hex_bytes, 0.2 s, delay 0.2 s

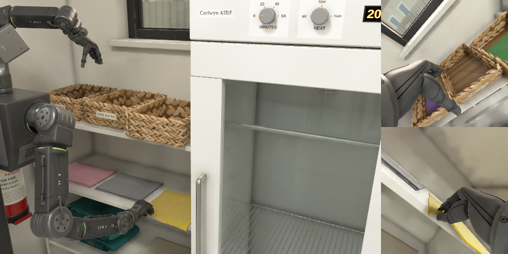R -190 812 1314, 34 70 62, 33 -71 62, 3, tips 13 29 106, 19 45 106, 3 45 107, -11 42 103, -23 42 92. L -397 212 1447, 0 100 0, -48 0 -88, 81, tips 13 10 103, 18 -89 104, 3 -90 105, -11 -90 102, -24 -88 86. Camera 1685, 0 32 95, 100 1 0

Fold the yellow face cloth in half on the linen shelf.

800800800800800800FFF8138927B17F67AC7D77FF7C97E6800800800800800800800800800800800800000800800800800800800800800800800800800800800800
